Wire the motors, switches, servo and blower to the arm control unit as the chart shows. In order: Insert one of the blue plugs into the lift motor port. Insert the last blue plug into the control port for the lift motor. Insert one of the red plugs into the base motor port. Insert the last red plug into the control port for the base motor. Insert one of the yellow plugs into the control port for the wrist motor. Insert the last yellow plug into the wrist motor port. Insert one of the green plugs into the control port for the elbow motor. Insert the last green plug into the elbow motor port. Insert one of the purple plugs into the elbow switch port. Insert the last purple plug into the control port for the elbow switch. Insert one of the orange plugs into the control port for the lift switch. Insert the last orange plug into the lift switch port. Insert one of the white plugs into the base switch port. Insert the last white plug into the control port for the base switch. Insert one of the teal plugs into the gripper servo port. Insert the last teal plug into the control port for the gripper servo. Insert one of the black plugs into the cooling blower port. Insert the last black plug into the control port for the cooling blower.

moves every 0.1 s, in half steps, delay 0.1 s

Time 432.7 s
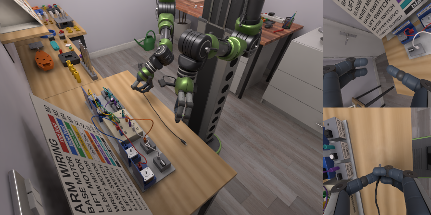C544 R471656450469595495584529546000t500494628i512500627m488513631e512581542 L517609347486561422490577563037t500527629i512474631m488473630e587584436

R434466579457536505500
R436468578459538504500
R438470578462540505500
R439470575462542507500
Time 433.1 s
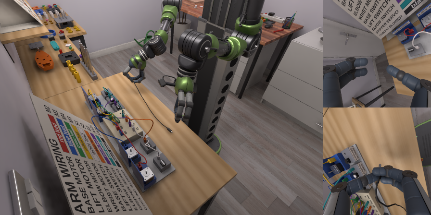C544 R459650464464591479590539517000t500494628i512500627m488513631e524575553 L517609348486561422490577563037t500527629i512474631m488473630e587584436

R441472574464542507500
R442472570464542507500
R442478555464538507500
R442484535462532507500m500481486
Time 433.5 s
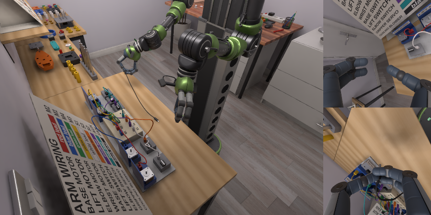C544 R450646475456585470590543488000t500494628i512500627m488513631e540572551 L517609348486561422490577563037t500527629i512474631m488473630e587584436

R440496504462522505500t500510495i500494496m500482487
R439506473460512506500t500507497i500496497m500483488
R436514440459504502500t500504499i500499499m500486490
R436520419458496500500t500503500m500487491
